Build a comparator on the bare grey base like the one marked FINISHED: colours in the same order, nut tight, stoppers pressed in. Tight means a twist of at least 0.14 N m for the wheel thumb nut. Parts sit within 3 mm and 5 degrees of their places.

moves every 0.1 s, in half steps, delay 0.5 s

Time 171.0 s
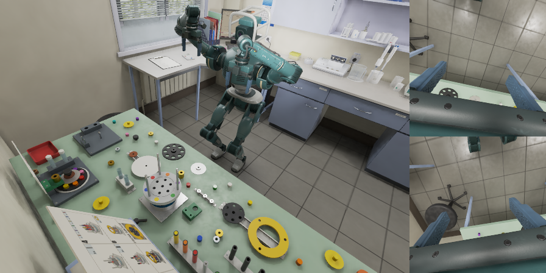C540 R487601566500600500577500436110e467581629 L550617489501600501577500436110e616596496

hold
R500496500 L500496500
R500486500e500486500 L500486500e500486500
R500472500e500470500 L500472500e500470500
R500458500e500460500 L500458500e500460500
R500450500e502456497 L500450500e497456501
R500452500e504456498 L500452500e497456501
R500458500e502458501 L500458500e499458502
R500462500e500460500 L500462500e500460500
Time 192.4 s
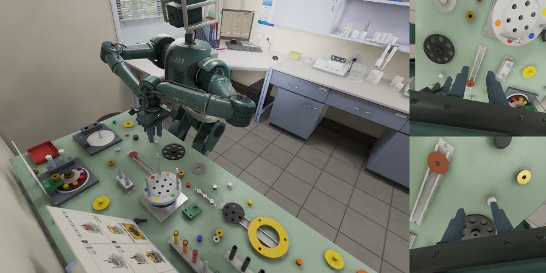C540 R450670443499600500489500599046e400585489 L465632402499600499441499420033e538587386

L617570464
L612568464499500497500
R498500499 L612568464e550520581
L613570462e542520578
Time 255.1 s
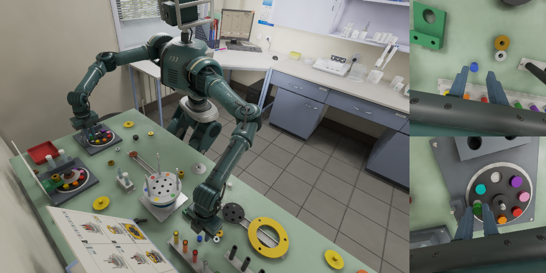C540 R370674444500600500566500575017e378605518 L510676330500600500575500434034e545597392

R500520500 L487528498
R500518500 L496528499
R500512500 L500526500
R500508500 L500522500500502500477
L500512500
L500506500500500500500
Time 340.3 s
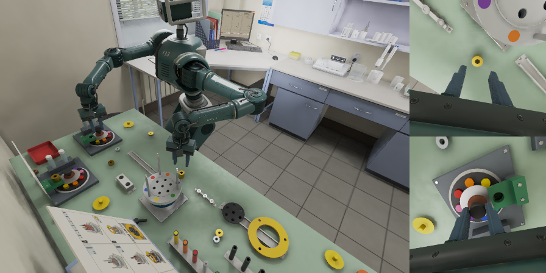C540 R377668453500600499417500445028e385602527 L487665399500600500402500520042e556599425

R500500500499606497500
R500500500499606497500
R499500502499606497500
R499500502499604497500
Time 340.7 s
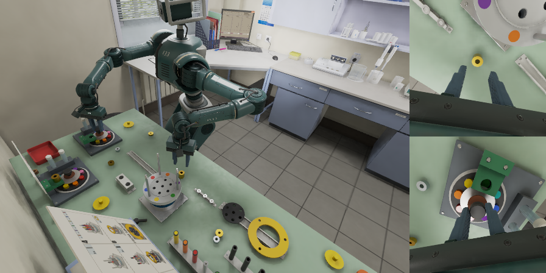C540 R377668453499600499402500522028e385602527 L487665399500600500402500520042e556599425

R499500502499606497500
R499500502499606497500
R499500502499604497500
R499500502499604497500
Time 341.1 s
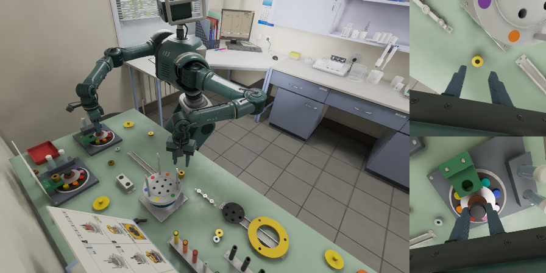C540 R377668453500600500440500580028e385602527 L487665399500600500402500520042e556599425

R499500502501606498500
R499500502501604498500
R501500503501598498500
R501500503501562498500
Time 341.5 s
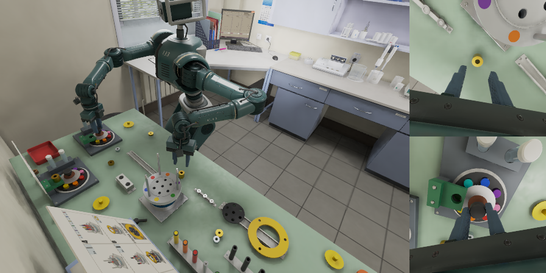C540 R377668453500600500526500597028e385602527 L487665399500600500402500520042e556599425

R501500503501520498500
hold
hold
R501500503502478501515 L500526500
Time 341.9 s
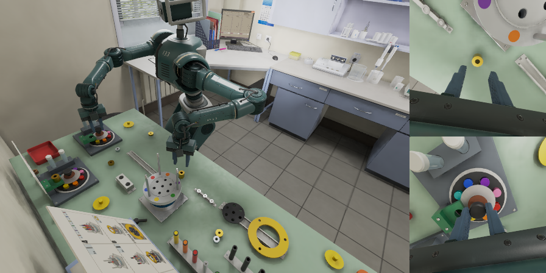C540 R377668453500600499587500549028e385602527 L487665399500600500402500520042e556599425

R501500503502452501509 L503552499
R500500500501424498500 L503558499e492502490
R501500498501406498500 L500552500e489508488
R501500498500398500500 L499546502
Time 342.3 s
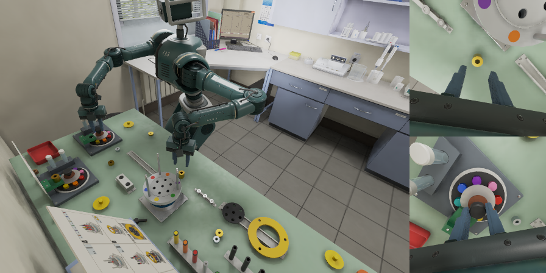C540 R377668453500600499597500523028e385602527 L487665399500600500402500520042e556599425

R500500500499396502500 L500536500500500500477
R500500500499398502500 L500520500
R500500500500398500500 L500508500
R500500500502396501500
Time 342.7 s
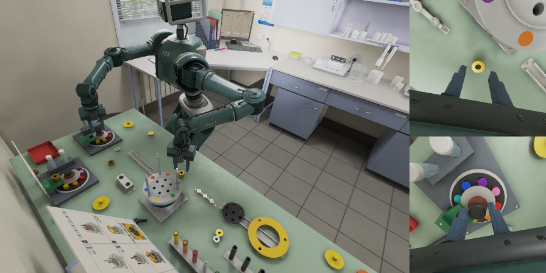C540 R377668453500600500584500554037e385602527 L487673399500600500402500520042e555599423

R500500500499396502500
R500500500499396502500
R500500500500398500500 L500500500500500500492
R500500500502398501500
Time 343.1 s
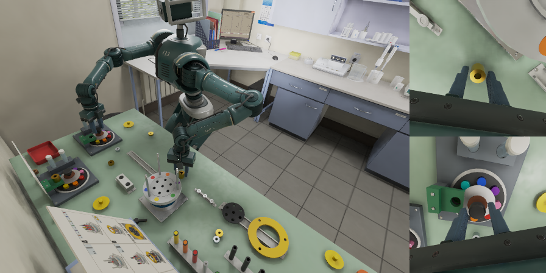C540 R377668453500600499522501598037e385602527 L487681399500600500402500520029e553599421

R500502500500396500500
R500500500500396500500
R500500500499398502500
R500500500499396502500
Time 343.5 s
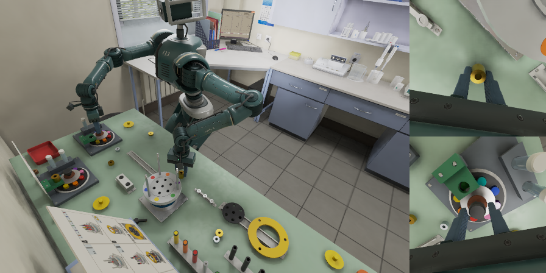C540 R377668453500600499445501584037e385602527 L487681399500600500402500519025e553599421

R500500500500396500500
R500500500500398500500
R500500500500398500500
R500500500499396502500
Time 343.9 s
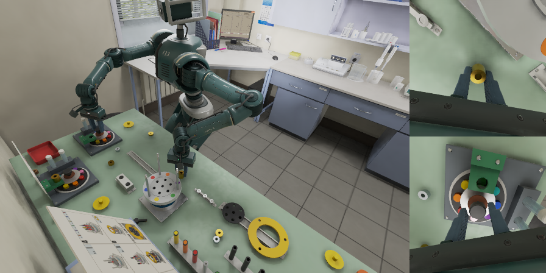C540 R377669453500600500404500530037e385602527 L487681399500600500402500520025e553599421

R500500500499396502500
R498500499502396501500
R500500500502396501500
R502500501500396500500
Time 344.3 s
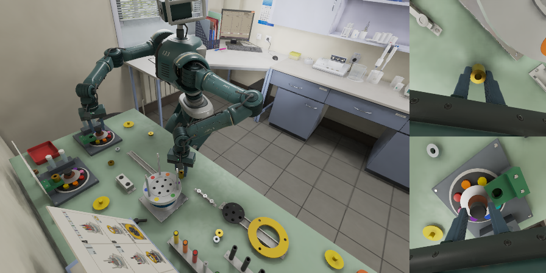C540 R377668453500600500417500444037e385602527 L487681399500600500402500519025e553599421

R500500500500398500500
R500500500500398500500
R500500500500396500500
R500500500499396502500
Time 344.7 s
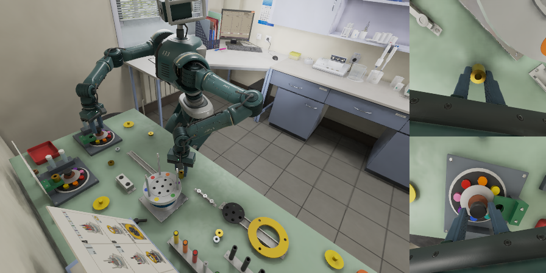C540 R377668453500600500481500402037e385602527 L487681399500600500402500519025e553599421

R500500500499404502463
R500500500502438501500
R500500500502476501500
R500500500500494500500
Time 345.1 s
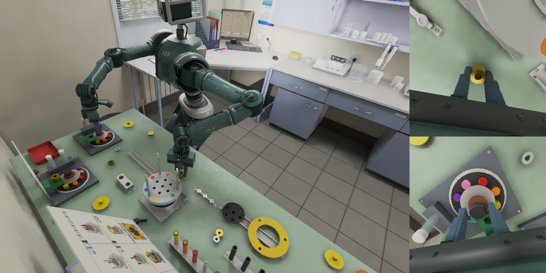C540 R377668453500600500557500418037e385602527 L487681399500600500402500520025e553599421

hold
hold
hold
hold
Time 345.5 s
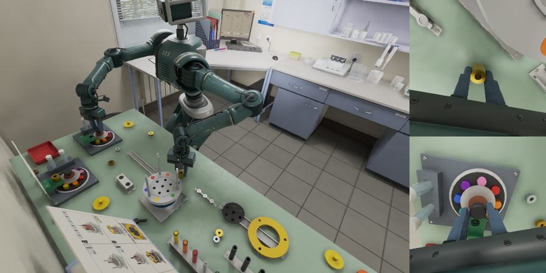C540 R377668453500600500595500470029e385602527 L487681399500600500402500520025e553599421

R500500500500546500500
R500500500500592500500
R500500500500606500500
R500500500500608500500
R500500500498610499500
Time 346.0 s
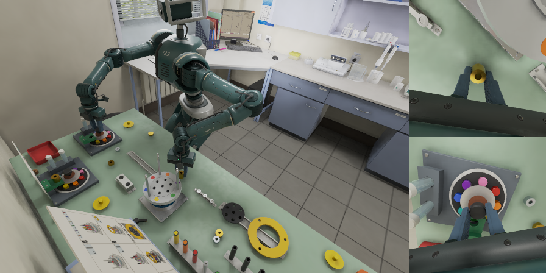C540 R377668453500600500596500473028e385602527 L487681399500600500402500520025e553599421

R500500500498610499500
R499500502498608499500
R499500502498608499500
R499500502498608499500
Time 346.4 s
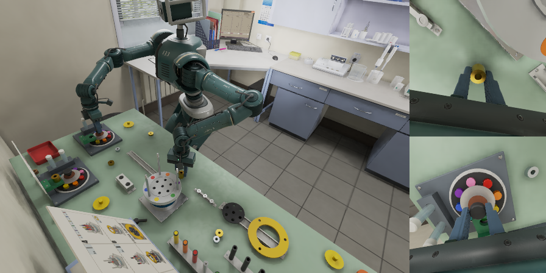C540 R377668453500600500560500420028e385602527 L487681399500600500402500520025e553599421

R499500502498610499500
R499500502498608499500
R499500502498608499500
R499500502498610499500
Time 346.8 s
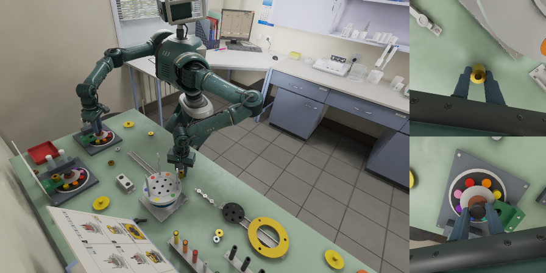C540 R377669453500600500481500402028e385602527 L487681399500600500402500519025e553599421

R501500503500608500500
R501500503501608498500
R501500503499608497500
R501500503499608497500
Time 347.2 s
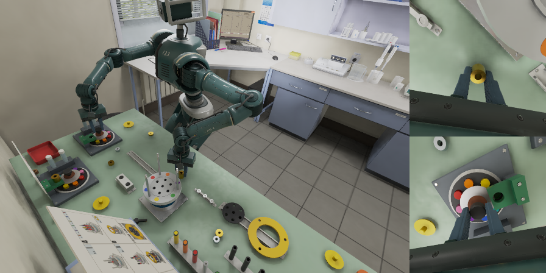C540 R377669452500600500415500448028e385602527 L487681399500600500402500519025e553599421

R501500503499608497500
R501500503499610497500
R501500503499608497500
R502500501499608497500
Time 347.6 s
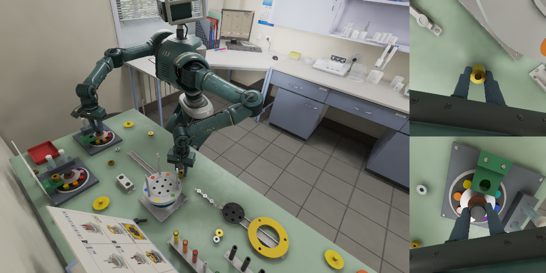C540 R377669452499600500404500528028e385602527 L487681399500600500402500519025e553599421

R502502501499608497500
R502502501499608497500
R502502501498608499500
R502502501498608499500
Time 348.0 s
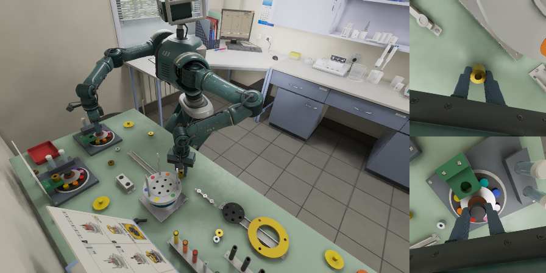C540 R377669453499600500456500590028e385602527 L487681399500600500402500519025e553599421

R502502501498608499500
R502502501498608499500
R502502501498600499500
R500500500498562499500
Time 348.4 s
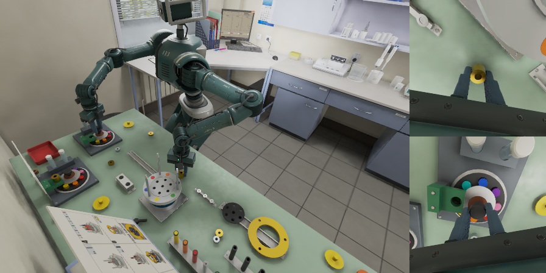C540 R377669453500600501527500596028e386602526 L487681399500600500402500520025e553599421

hold
hold
hold
R500500500500478500514
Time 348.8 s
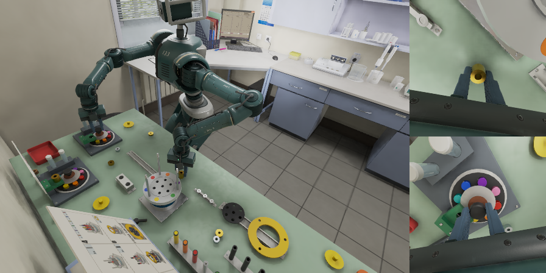C540 R377669453500600500593500537028e385602526 L487681399500600500402500520025e553599421

R500500500499452502509
R500500500499426502500
R500500500500408500500
R500500500500398500500
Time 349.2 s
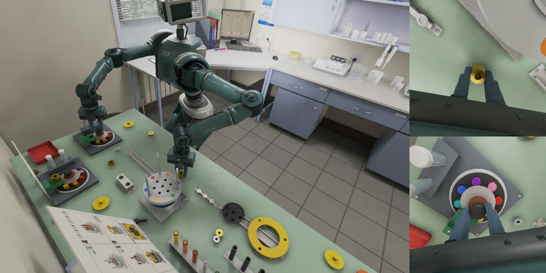C540 R377669453500600500598500520028e385602527 L487681399500600500402500520025e553599421

R501500498500396500500
R500500500500396500500
R500500500500396500500
R500500500500398500500
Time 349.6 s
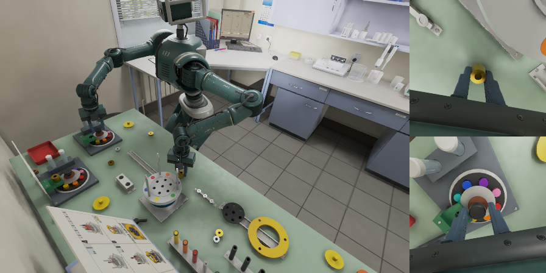C540 R377669453499600500581501559037e385602527 L487681399500600500402500520025e553599421

R500500500499398502500
R500500500499394502500
R500500500500396500500
R500500500500398500500
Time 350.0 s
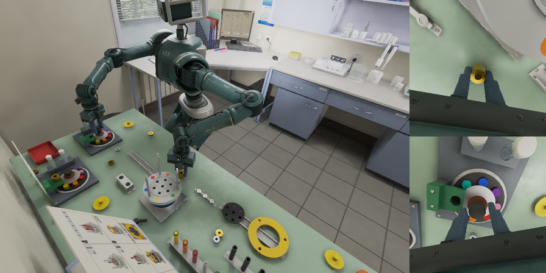C540 R377669453500600500514500599037e385603527 L487681399500600500402500520025e553599421

R500500500499396502500
R500500500499396502500
R500500500502398501500
R500500500502396501500
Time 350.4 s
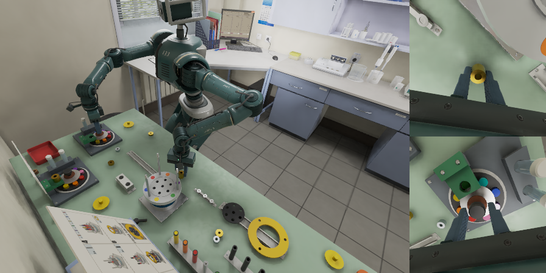C540 R377669453500600500439500579037e385603527 L487681399500600500402500520025e553599421

R500500500500396500500
R500500500500396500500
R500500500500396500500
R500500500500398500500
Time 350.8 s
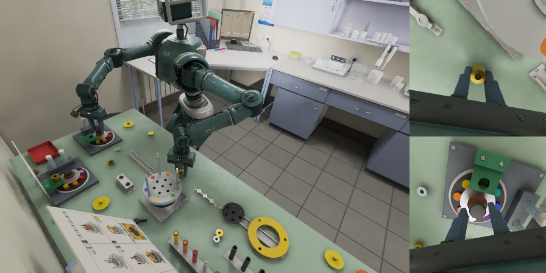C540 R377669453500600499401500513037e385603527 L487681399500600500402500520025e553599421

R500500500500398500500
R500502500499396502500
R500502500499396502500
R500500500500398500500
